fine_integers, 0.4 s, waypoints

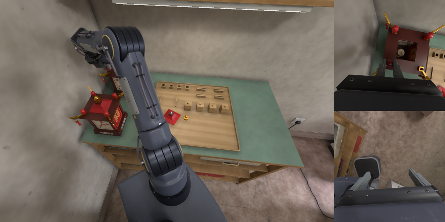R 341 -463 348, 0 0 -100, 0 -100 0, 110. L 17 800 215, 20 35 -92, 87 -49 1, 19. Base. Head 62 55. Camera 5 65 723, 27 51 -82, 88 -47 0
34147,-46299,34778,31413,0,-22,11000,1681,79960,21471,-24929,-14658,-5289,1850,0,0,0,10813,9592

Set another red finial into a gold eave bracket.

34168,-46295,34774,31423,0,-39,11000,1790,79949,20834,-24957,-14671,-5233,45,0,-1,-3,10810,9592
